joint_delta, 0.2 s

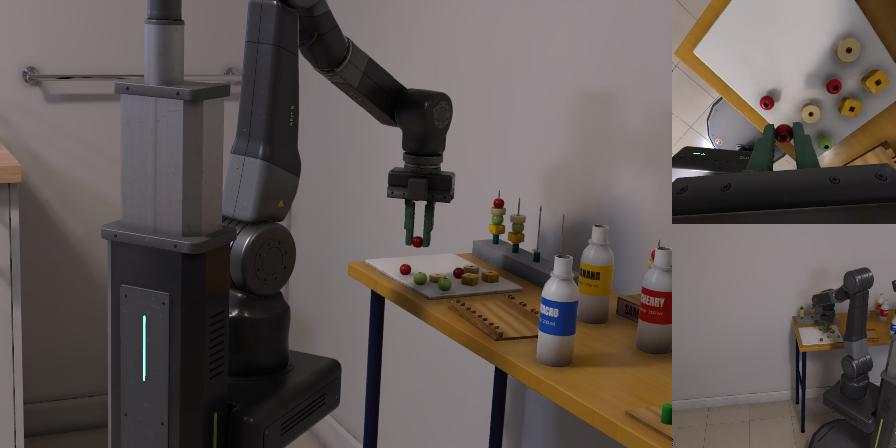R joints 17 15 105 0 60 -28, 376 -166 901, 0 0 -100, 19 -98 0, 19. Torso joints 337. Base. Camera -1405 -838 1352, 88 41 -22, 43 -90 4

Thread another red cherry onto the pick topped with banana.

R509515442500544571494 B500500500
